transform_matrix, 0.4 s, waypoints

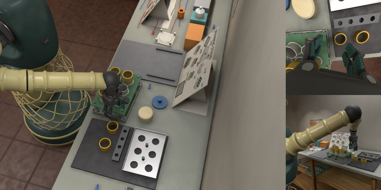R 798 -143 151, 0 0 -100, -10 -99 0, 70. Camera 1346 -692 1354, -33 48 -82, 83 56 -1
matrix: 0.995 -0.100 -0.002 0.798 -0.100 -0.995 0.004 -0.143 -0.002 -0.003 -1.000 0.151; gripper: 0.070

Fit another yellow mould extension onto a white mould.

matrix: 0.988 0.155 0.000 0.839 0.155 -0.988 -0.003 -0.271 0.000 0.003 -1.000 0.079
